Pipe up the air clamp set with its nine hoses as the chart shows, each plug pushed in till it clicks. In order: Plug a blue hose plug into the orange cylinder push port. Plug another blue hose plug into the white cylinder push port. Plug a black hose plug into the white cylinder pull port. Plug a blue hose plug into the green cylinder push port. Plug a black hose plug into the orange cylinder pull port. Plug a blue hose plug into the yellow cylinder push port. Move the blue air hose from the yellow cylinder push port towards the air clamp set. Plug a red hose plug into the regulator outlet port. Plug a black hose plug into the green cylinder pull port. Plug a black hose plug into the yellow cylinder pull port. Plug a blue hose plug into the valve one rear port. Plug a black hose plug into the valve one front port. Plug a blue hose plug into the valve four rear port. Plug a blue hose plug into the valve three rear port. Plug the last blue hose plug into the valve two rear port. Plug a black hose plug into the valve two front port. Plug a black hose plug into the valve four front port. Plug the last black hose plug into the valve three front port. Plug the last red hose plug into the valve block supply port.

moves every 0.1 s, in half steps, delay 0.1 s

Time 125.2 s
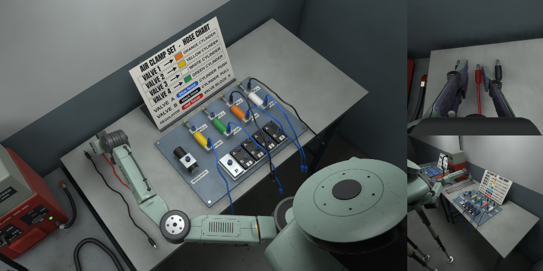C561 R378832429448577537577522560025e463795334

R500536500
R502532500
R500524498
R500518498
R500508500
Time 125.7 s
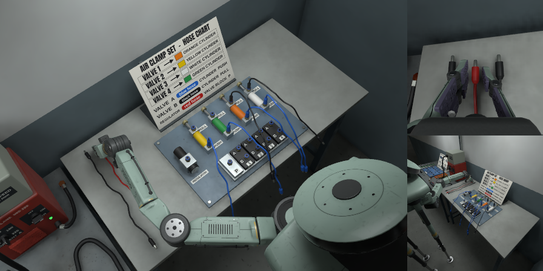C561 R378840429447576537576522561025e463800333

hold
hold
R500500500500500500475
hold
hold
hold
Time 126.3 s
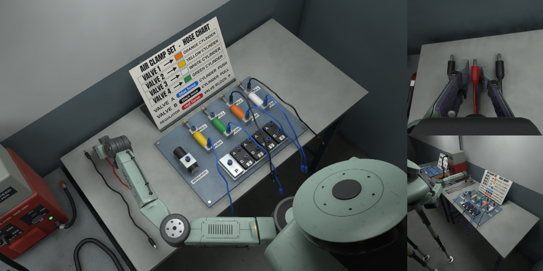C561 R378840429447576537576522561022e463800333

hold
hold
hold
hold
hold
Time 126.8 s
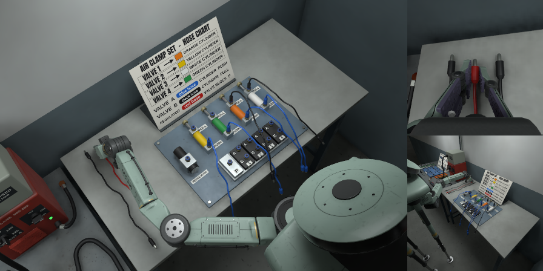C561 R378840429447576537576522561014e463800333

hold
R504476496e500480494
R508448492
R514418486504496494500
R520408482508492486500
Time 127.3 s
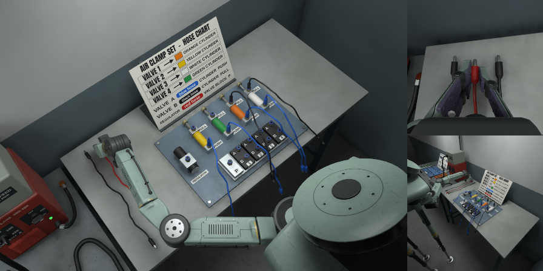C561 R378837429447576537576523561013e463797331

R528412478514490480500e504462482
R532422478518486474500e508466478
R536434478520484470500e506474480
R540440478520482470500e504478480
R544448477518484470500e506480476
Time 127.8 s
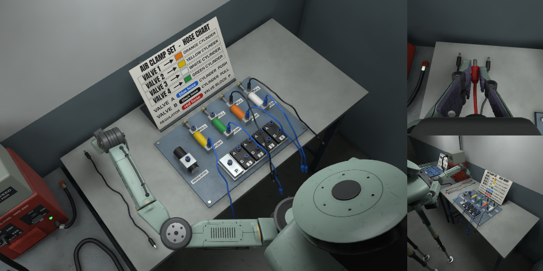C561 R386814423458580542571500571013e464788326

R548450475516484468500e506484478
R550454473516482468500e504488478
R552458473514482466500e508490474
R554464473512482466500e508492474
R554466473512482466500e506492476
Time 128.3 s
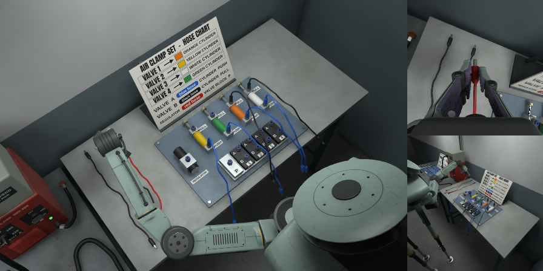C561 R397802416472583548556474578013e465784319

R556468471510482466500e510492470
R556468471510482466500
R556466473510482466500
R556468473508482466500
R556468473506484464500
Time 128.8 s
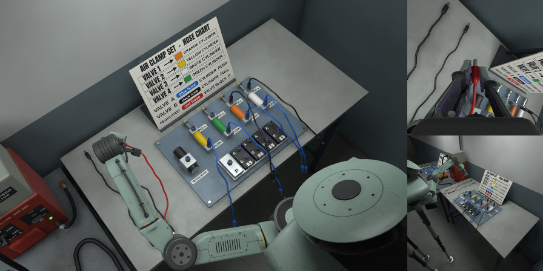C561 R413792408490584553529452583013e467782312

R556468471506484464500e510490476
R554468473504482464500
R554468473502482464500
R556468475502484464500
R556472475500484464500
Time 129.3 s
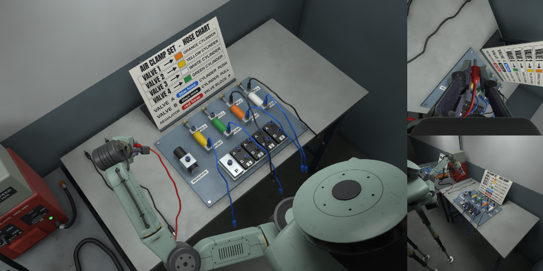C561 R426784402506583556502444583013e470780306

R558476479500482464500
R560482483498484464500e510496478
R562488487498484462500e508500480
R562496495496484462500e508506480
R560510503496484462500e504514484
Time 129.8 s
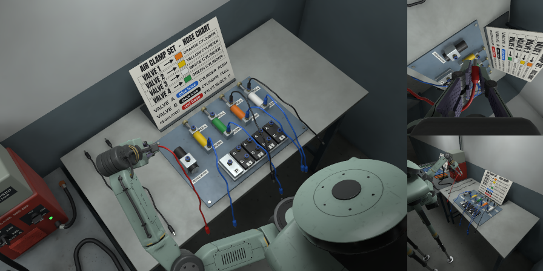C561 R443778396524578557469451581013e472780300

R556520513494486464500e502518488
R548532521494486464500e498522494
R542542527492486464500
R534550530492486464500
R532554532490488464500
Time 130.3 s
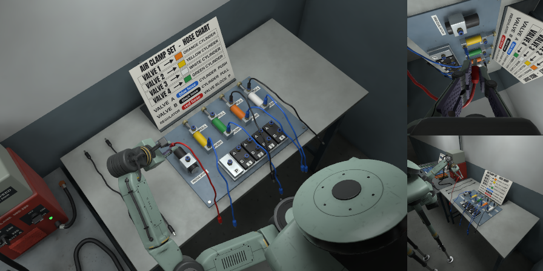C561 R457784399541572557445470578013e472785297

R526564528488488464500
R522574526488488466500e494538504
R518588520490490474500
R512590512494494484500
R506580506498498492500
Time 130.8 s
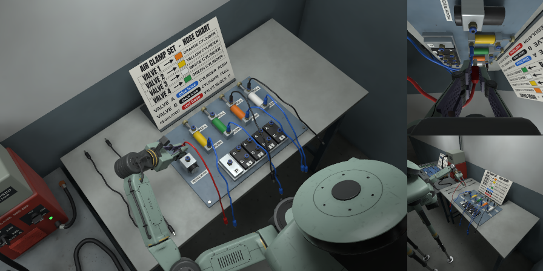C561 R464800406555564555432495574014e470795298

R502562502
R500532500
hold
hold
hold
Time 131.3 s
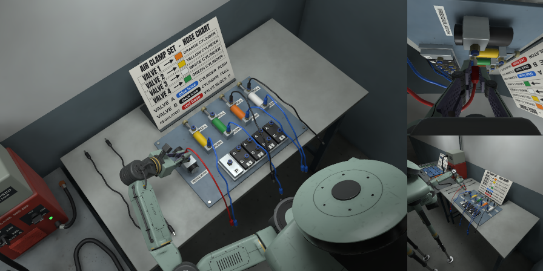C561 R465816407557562554431500573014e471804297

hold
hold
hold
hold
hold
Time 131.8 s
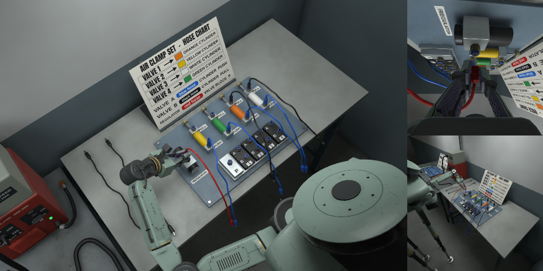C561 R465815407557562554431500573014e471804297

hold
hold
hold
hold
hold
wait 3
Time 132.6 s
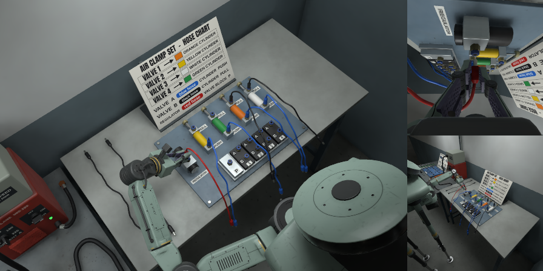C561 R465815407557562554431500573014e471804297

hold
hold
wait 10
R500502500498500498500
R500506500e500496500
R500508500e502494496
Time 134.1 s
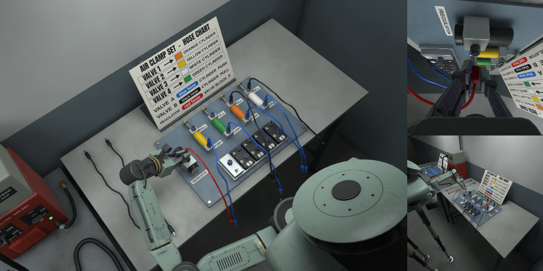C561 R465816407557562554431500573014e471804297

R500508500e502498496
R500508498498500500500e500502500
R500508500
R500508500
R500510500
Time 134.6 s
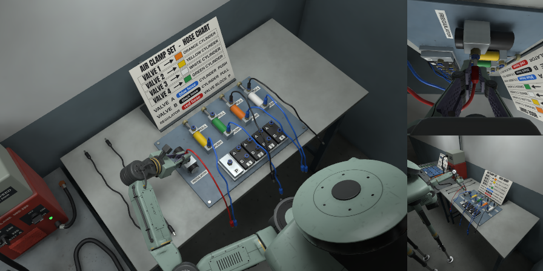C561 R465818407557562553431501573014e471803297

R500510500
R500512500
R500512500
R500514500
R500512500
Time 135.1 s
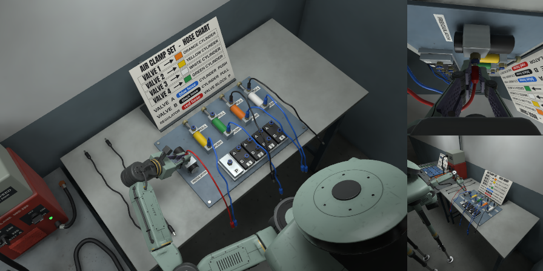C561 R465820407558562554431501573014e471805297

R500514500
R500516500
R500520500
R500520500
R500518500
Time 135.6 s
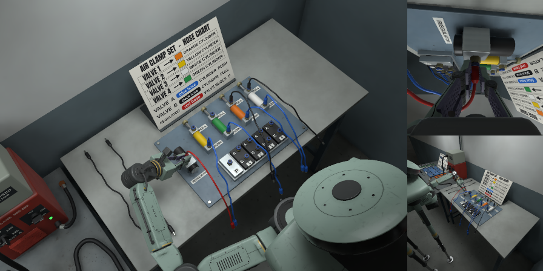C561 R465822407558561554431501572014e471807297

R500522500
R498502502500500500500
R500502500496500500500
hold
R500502500
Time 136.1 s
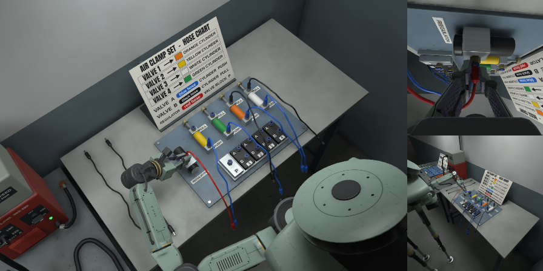C561 R465822407558561554431501572013e471807297

hold
hold
R500500500498500502500
R500498498
R500498498498500500500
hold
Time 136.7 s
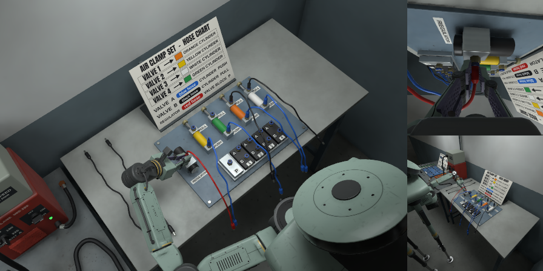C561 R465822407557562554431501572014e471807297

hold
R500498500498500500514
R500498498498500500512
hold
hold
hold
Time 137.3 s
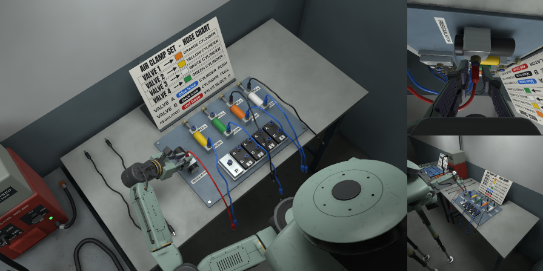C561 R465821407557562553431502572026e471806297

hold
R492492494
R480478482
R460466474502502502500
R436460475504502506500e492474514
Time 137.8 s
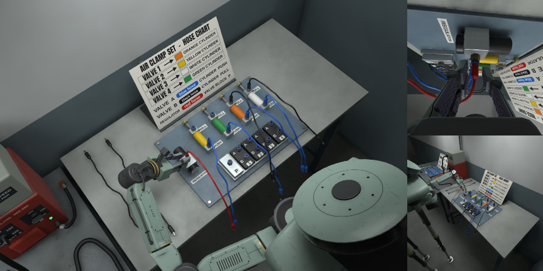C561 R462818404557562553431502572026e471805297

R426464485506504514500e488468522
R436476499508508524500
R450488509510512532500
R456494513512512536500
R460496514512512534500
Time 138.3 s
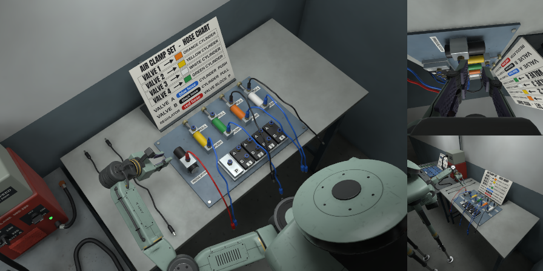C561 R447812403550567554436486576026e469799302

R460496514510512534500
R462498516508514534500
R464500516506514534500e494484516
R462500516506514534500e498484510
R464500518506514534500
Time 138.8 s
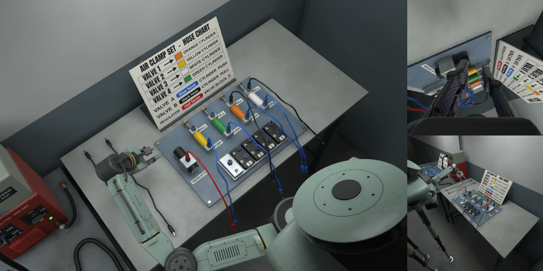C561 R435811407534576556457460581026e467797306

R464502520504514534500
R464502520504514534500
R464502518502516534500
R464502518502516534500
R462502520500516536500
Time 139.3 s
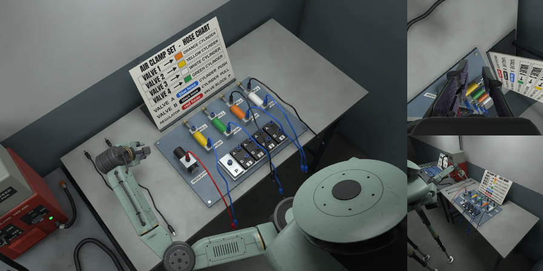C561 R426811412518581556484447583026e466794310

R464502520500516534500
R466502520498516534500e498486514
R464502518498516534500e498484512
R464502518496518534500
R464502520494518532500
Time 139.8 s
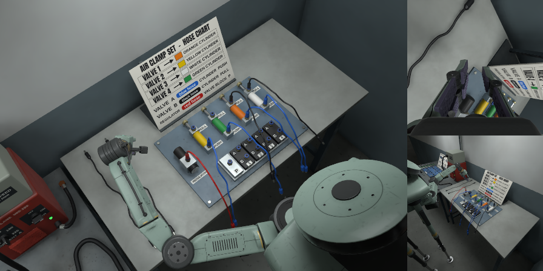C561 R416812418500584554514446583026e465792315

R462504520494516532500
R464504518494516532500
R464504518492518532500
R464504520490518532500
R464504520490516532500
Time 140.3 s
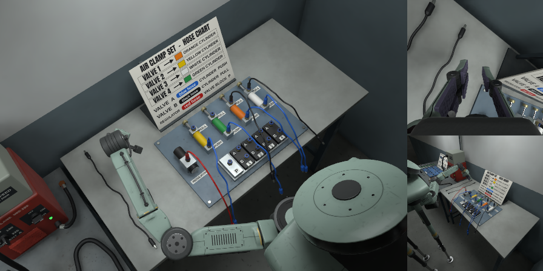C561 R407813423484585550542460581026e464790321

R464506520488516532500e500488518
R466508520488516532500e500490516
R466510520488516530500e498492520
R464512518486518530500e498494522
R466514520484518530500
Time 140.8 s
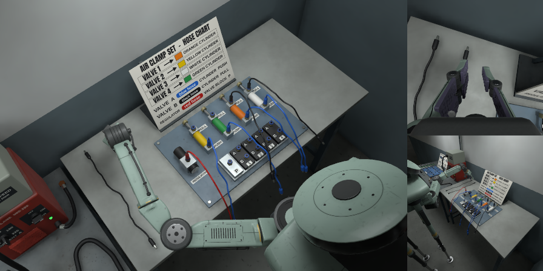C561 R397815429468583546563483576026e464788326

R468518520484516530500
R470520518482516530500
R470528518482516530500
R468540520482514528500
R472554520484512522500
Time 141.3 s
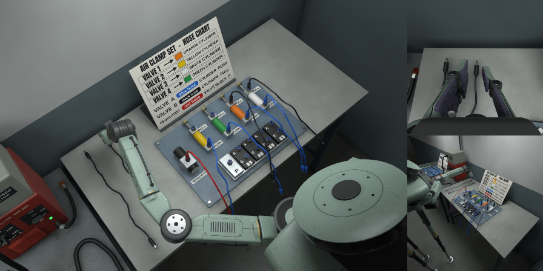C561 R389821434452578539575513565026e464788333

R482560516e498518516
R490548510498502504500
R496524504
hold
hold
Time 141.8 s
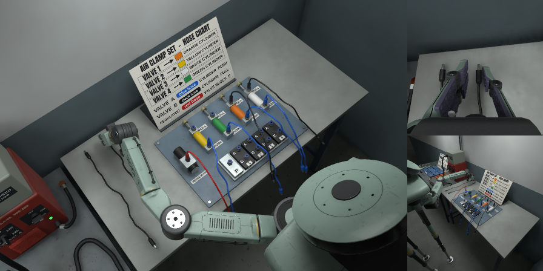C561 R385832438448577537576523561026e463792337

hold
R500516500
R500532500
R500538500
R500530500
R502524500
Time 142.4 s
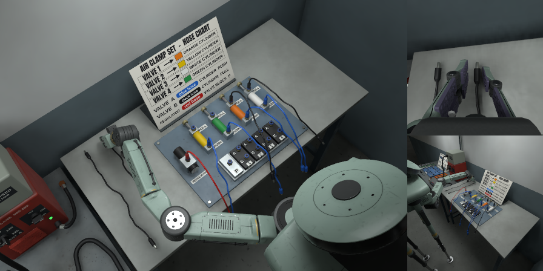C561 R386836438448577537576522561026e463795337

R500516500
R500510500
hold
hold
R500500500498500500474
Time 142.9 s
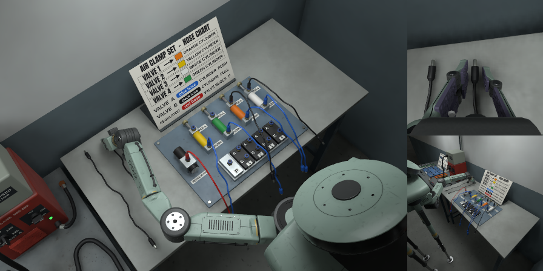C561 R386841438448576537576522561026e463797336

hold
R500500500500500500500
hold
hold
hold
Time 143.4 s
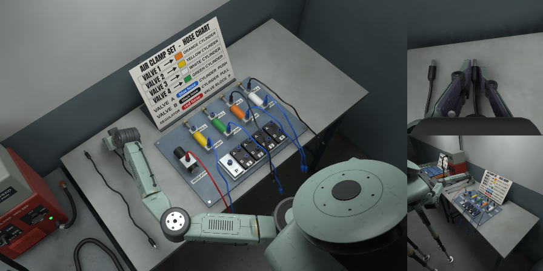C561 R386840438448577537576523561014e463797337

hold
hold
hold
hold
R502476496
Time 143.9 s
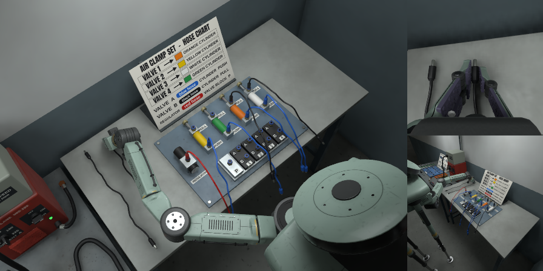C561 R386840438448577537576523561013e463797337

R508446492e502466490
R516418486504498494500
R524406484508494486500
R534412486512490478500
R542422487514488472500e506466488
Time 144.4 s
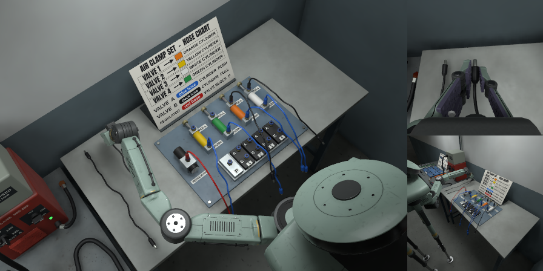C561 R390823435451578539576515564013e463790333

R550434489514486468500e506468490
R554442489514486466500e506472490
R560452491512484466500
R564458493512484466500
R568466495510484466500
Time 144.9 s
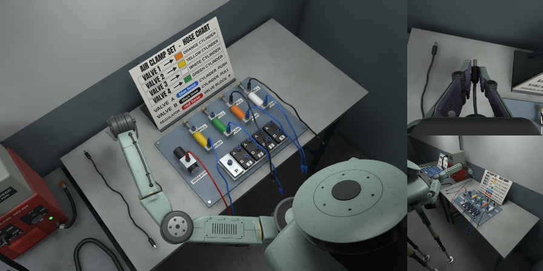C561 R404807432469585543566487574013e465782330

R570472495510484464500
R570476495508484464500
R572478495508484464500e502494488
R572478495506484464500e504492486
R572478495504484464500
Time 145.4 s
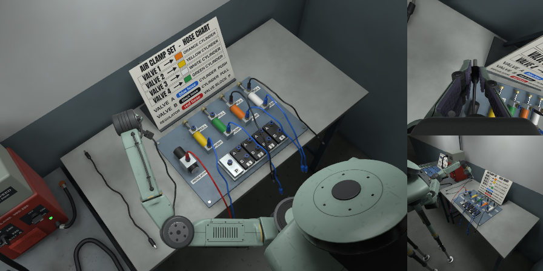C561 R422800430490588546547463580013e465780326

R572478497502484462500
R570478497502484464500
R570480499500484464500
R570480501498484464500e502496498
R570482505498484464500e502496498
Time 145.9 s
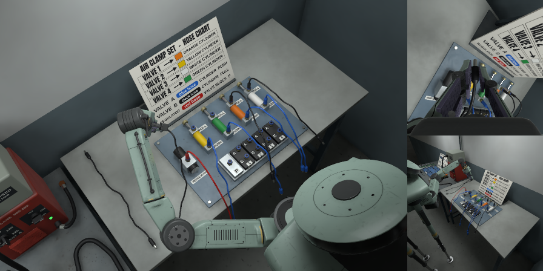C561 R441794429511588547520452585013e466780324

R570486509498484464500e498500506
R568488515496484464500e498504510
R568492521494484464500e498500514
R566496527492484464500
R564498533492486464500
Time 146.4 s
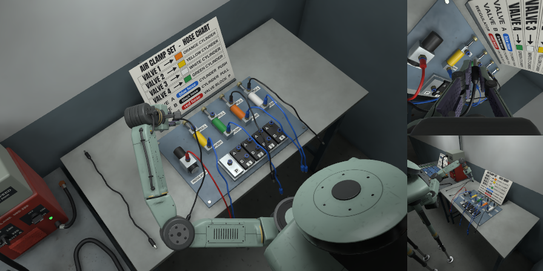C561 R458791431529584546494453588013e466779326

R558504539492486466500
R555508543490486466500
R553512549488488464500e497512544
R547516551488488466500
R545520553486488468500
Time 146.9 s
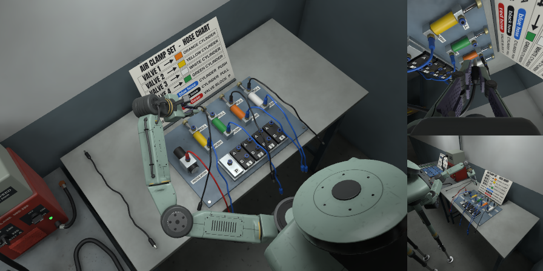C561 R474792442549576543470469590013e465782335

R545528553486488466500
R543542553484488466500
R541558552484490468500e500538538
R532574540488492476500
R522584526492494486500
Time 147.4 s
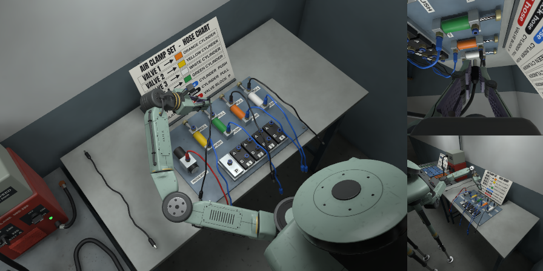C561 R486804457567564538454496589014e465789348

R512578514
R502560504
R500532498500500500500
hold
R500500500
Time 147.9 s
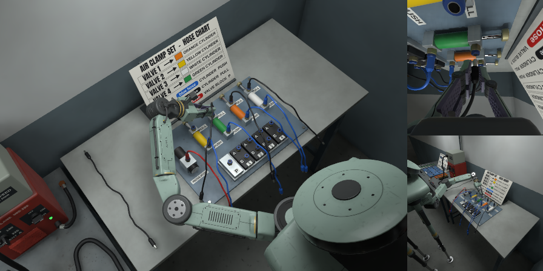C561 R489819459569561538452500588014e464800349

hold
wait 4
R500502500
R500506502
R500508502e500494502
R500508502e500498498
